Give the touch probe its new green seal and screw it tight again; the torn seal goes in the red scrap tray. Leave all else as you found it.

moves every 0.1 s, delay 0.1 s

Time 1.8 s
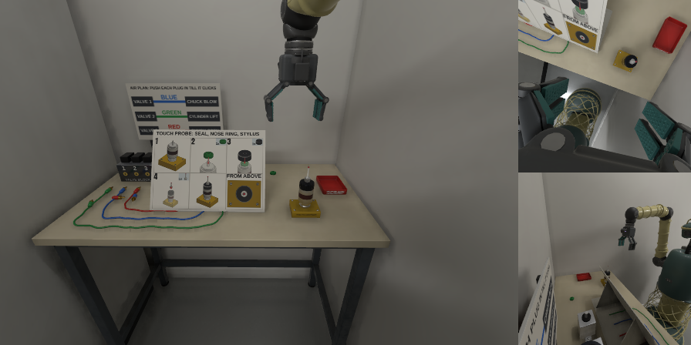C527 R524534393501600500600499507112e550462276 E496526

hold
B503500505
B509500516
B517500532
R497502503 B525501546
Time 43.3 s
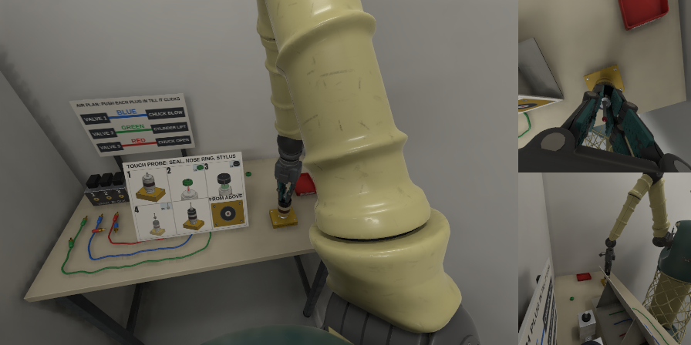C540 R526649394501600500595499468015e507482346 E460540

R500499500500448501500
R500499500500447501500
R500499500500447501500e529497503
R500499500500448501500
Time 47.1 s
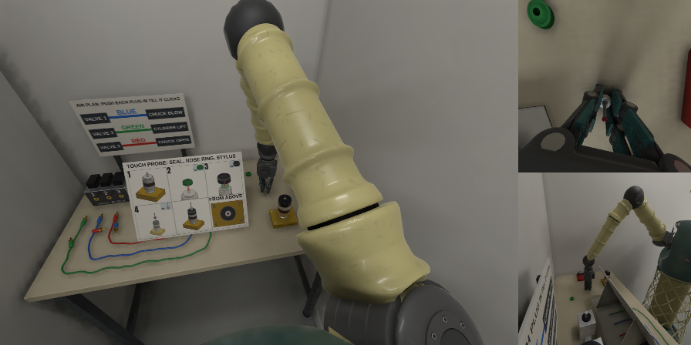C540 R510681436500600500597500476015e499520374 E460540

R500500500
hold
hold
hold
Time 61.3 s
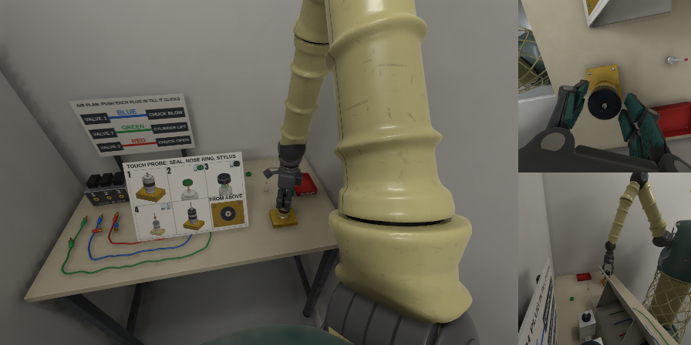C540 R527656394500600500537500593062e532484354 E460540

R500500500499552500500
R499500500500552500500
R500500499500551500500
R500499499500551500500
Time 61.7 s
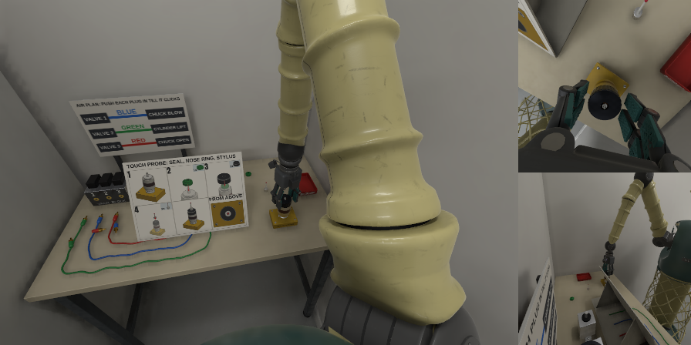C540 R526656393500600500592500540062e520484353 E460540

R500499500500551500500e464506495
R499500500499551500500
R499500500499551500500
R500500500500552500500
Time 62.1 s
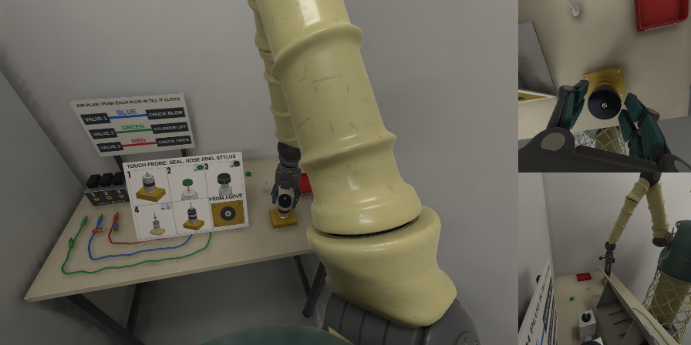C540 R526656394500600500593500464062e506487351 E460540

R500500499500552500500
R500500499499551500500
R499500500499551500500
R499499500500552500500e459520492
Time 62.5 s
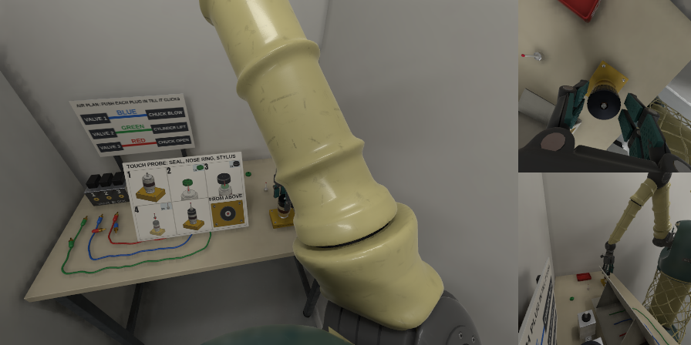C540 R526656394500600500540500408062e489492349 E460540

R500499499500552500500
R500500499500551500500
R500500500500551500500e469521494
R501500500500552500500
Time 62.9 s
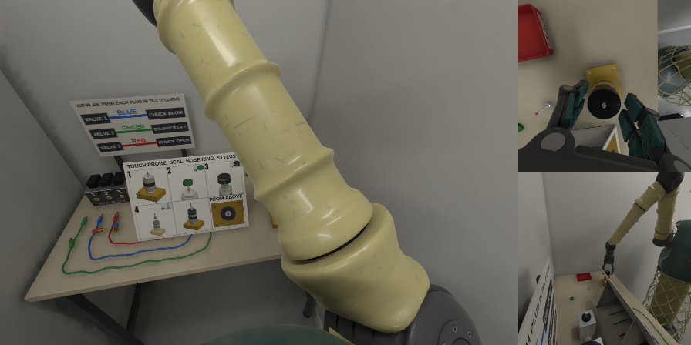C540 R526656393500600500464500407062e473501345 E460540

R500500500499551500500e475520494
R500500499499551500500
R500500500500552500500e480517495
R500500499500552500500
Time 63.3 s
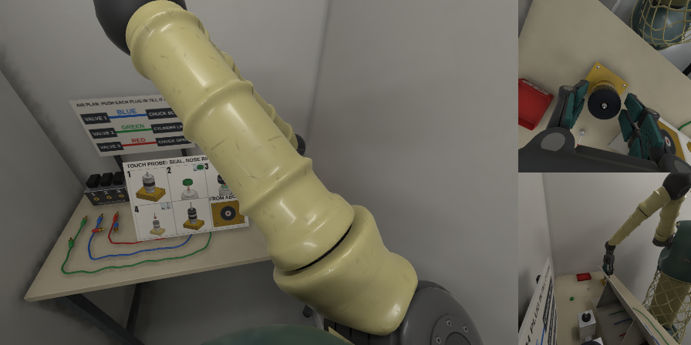C540 R526655393500600500408500460062e462509343 E460540

R499500500500548500460e484515496
R500500499500531500460
R500500500500513500460
R500500500500503500460
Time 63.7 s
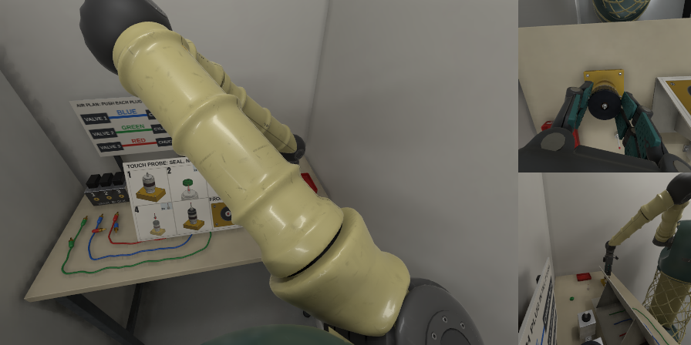C540 R527656393500600500401500516048e456515341 E460540

R500500500500496500490
R500500500500478500490
R500500500500458500490e512488503
R500500500500448500500
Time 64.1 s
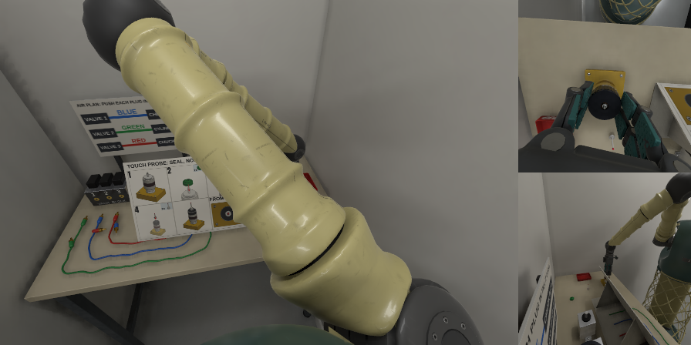C540 R527656393500600500400500495048e457514342 E460540

R499500500500447500500e517484504
R499500500500448500500
R499500500501448500500e521483504
R500500499501448500500
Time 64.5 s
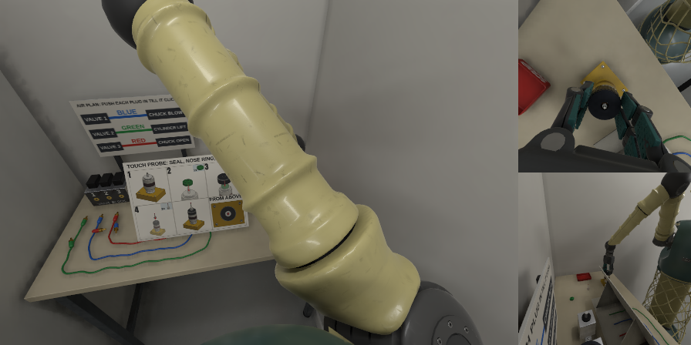C540 R526656394500600500433500426048e464507344 E460540

R500500499501447500500
R500500499501448500500e532479506
R499500499501448501500
R499500499501447501500
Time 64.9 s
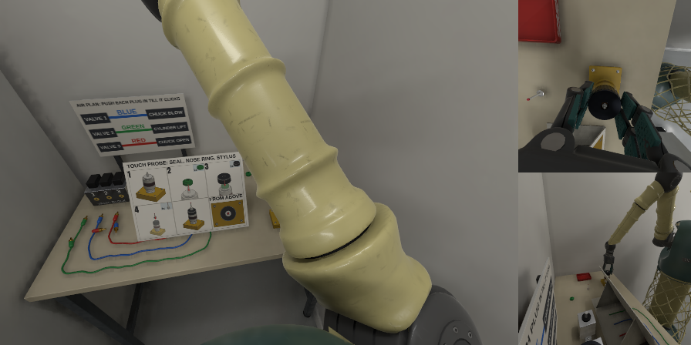C540 R527655394501600500507500400048e475499346 E460540

R500500499501448501500e541479508
R500500499500448501500
R499500499500448501500
R500500499500447501500
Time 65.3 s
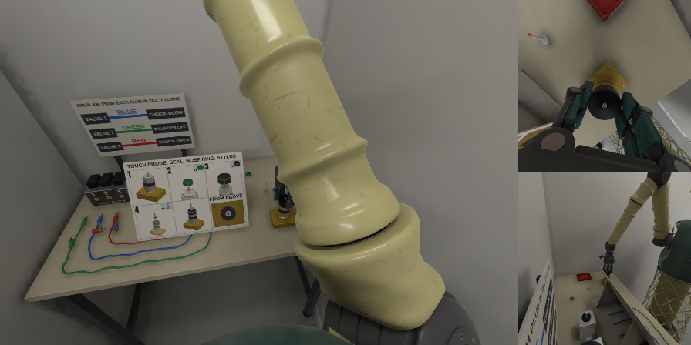C540 R527655394501600500575499434048e491492349 E460540

R500500499500447501500
R500500499500448501500
R500500499500448501500
R500500499500448501500
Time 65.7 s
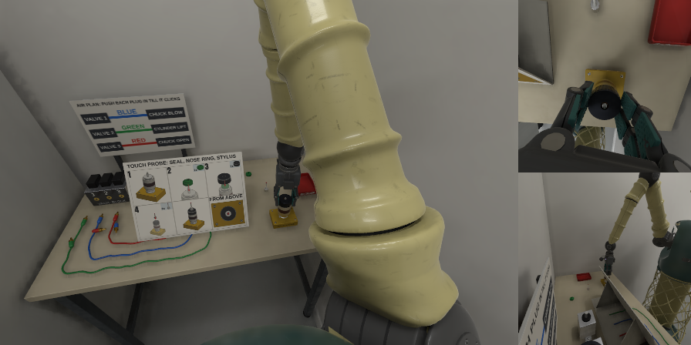C540 R527655394501600500600499508048e508486351 E460540

R500500499500448501500
R500499499500447501500
R500499499500448501500e527498503
R500499499500448501500
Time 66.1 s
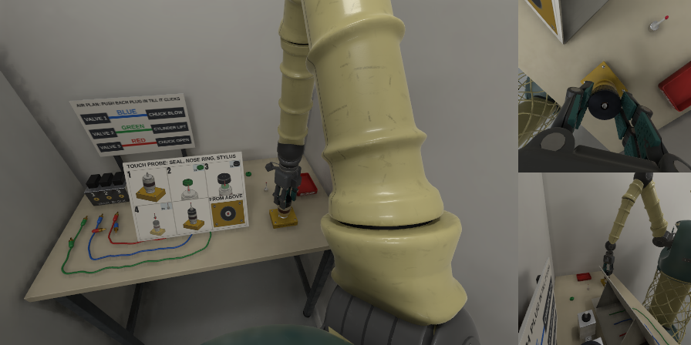C540 R526655394501600500564499577048e522484353 E460540

R500499499500448500500
R500499499500448500500
R500499500500452501500
R500499500500470501500
